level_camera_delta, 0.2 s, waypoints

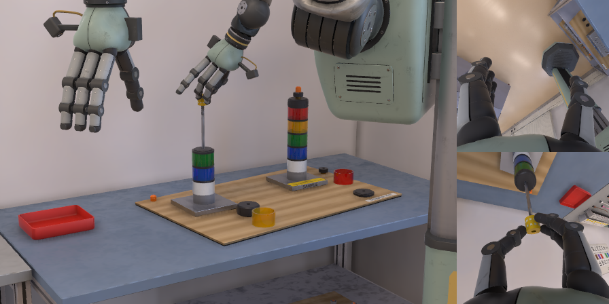R -59 309 1841, -50 85 18, -48 -10 -87, 21, tips 0 -19 144, 23 11 144, 0 20 146, -23 78 145. L -170 203 1069, 0 100 0, 40 0 92, 126, tips 0 76 145, 23 -74 147, 0 -74 147, -23 -74 147. Base. Camera 608, 0 24 97, 100 0 0

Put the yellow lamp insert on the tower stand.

R500506500500501500486t500506498i500500500m500490497r500500500 L500500500500500500500 B500500501
